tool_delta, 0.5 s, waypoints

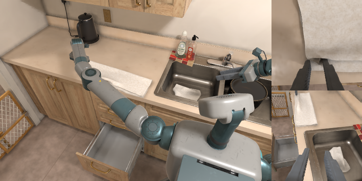R 414 627 716, -57 64 51, 67 0 74, 36. L -417 898 1085, -13 99 11, 92 16 -37, 28. Camera 1834, -1 71 70, 100 2 0

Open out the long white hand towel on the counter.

R500500500 L501501504500500500500
